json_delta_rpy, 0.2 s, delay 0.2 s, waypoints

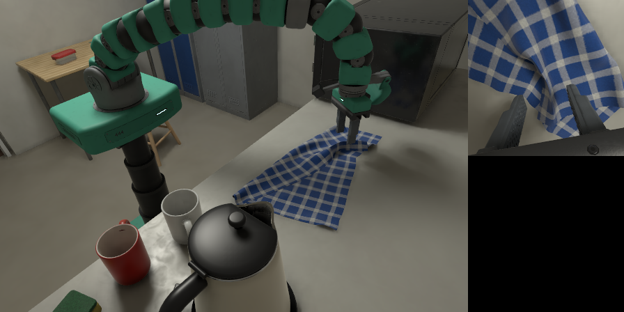R 697 293 958, 2 -3 -100, -82 58 -3, 50. Camera 974 -391 1438, -58 54 -61, 73 68 -10

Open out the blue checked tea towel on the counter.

{"arm": {"position": {"x": -4.4, "y": 2.8, "z": -34.4}, "rotation": {"roll": 0.9, "pitch": 0.5, "yaw": 7.6}, "grip": 0.37}}
